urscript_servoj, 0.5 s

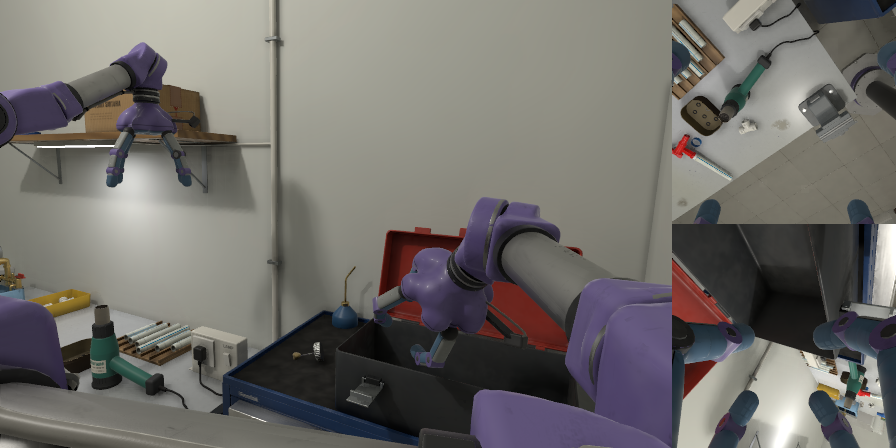R joints 4 90 107 -84 59 56, 617 -427 1171, 58 45 -67, -51 85 13, 76, tips 0 -48 178, 48 0 178, 0 48 179, -48 0 179. L joints 114 0 4 106 164 -164, 735 258 1389, 0 0 -100, 0 -100 0, 195, tips 0 110 179, 110 0 179, 0 -110 179, -110 0 179. Camera -38 -531 1433, 92 35 -15, 36 -93 1
servoj([0.0744, 1.5794, 1.8630, -1.4597, 1.0217, 0.9828]) # right
rq_move(156) # right
set_thumb([0.000, -0.048, 0.178]) # right
set_index([0.048, 0.000, 0.178]) # right
set_middle([0.000, 0.048, 0.179]) # right
set_ring([-0.048, 0.000, 0.179]) # right
servoj([1.9861, 0.0002, 0.0758, 1.8518, 2.8550, -2.8608]) # left
rq_move(0) # left
set_thumb([0.000, 0.110, 0.179]) # left
set_index([0.110, 0.000, 0.179]) # left
set_middle([0.000, -0.110, 0.179]) # left
set_ring([-0.110, 0.000, 0.179]) # left

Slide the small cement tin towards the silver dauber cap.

servoj([0.2014, 1.1960, 1.8477, -1.4927, 0.9314, 1.0481]) # right
set_index([0.049, 0.000, 0.178]) # right
set_ring([-0.048, -0.001, 0.179]) # right
servoj([1.9795, 0.0000, 0.0879, 1.8311, 2.8768, -2.8813]) # left
